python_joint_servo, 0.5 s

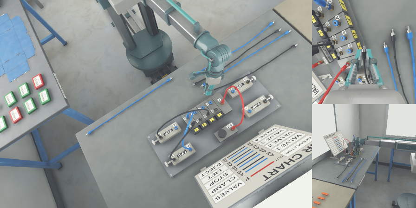R joints -6 92 161 161 -17 -85 -64, 859 13 75, 14 -28 -95, -92 32 -23, 12. Torso joints 630. Base. Camera 1158 -244 1066, -36 1 -93, 51 84 -19
arm.servo_j([-0.097, 1.598, 0.161, 0.161, -0.293, -1.485, -1.109])
arm.gripper.move(0.012)
torso.move(0.630)
base.move(0.000, 0.000, 0.000)

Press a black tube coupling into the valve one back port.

arm.servo_j([-0.092, 1.600, 0.160, 0.160, -0.278, -1.474, -1.095])
arm.gripper.move(0.000)
